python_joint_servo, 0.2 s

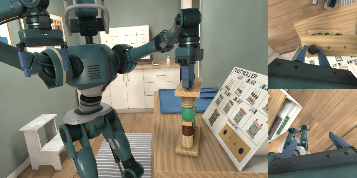R joints 17 119 20 123 -45 102 -141, 259 -326 346, 0 0 -100, 0 -100 0, 110. L joints 105 -1 -87 43 -82 103 -128, 568 9 264, 0 0 -100, -11 99 0, 38. Torso joints 406. Base. Camera 841 -560 408, -66 71 -25, 74 67 -7
right.servo_j([0.289, 2.082, 0.341, 2.143, -0.786, 1.779, -2.469])
right.gripper.move(0.110)
left.servo_j([1.830, -0.015, -1.511, 0.755, -1.430, 1.791, -2.238])
left.gripper.move(0.038)
torso.move(0.406)
base.move(0.000, 0.000, 0.000)

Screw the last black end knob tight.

left.servo_j([1.828, -0.009, -1.514, 0.767, -1.425, 1.790, -2.091])
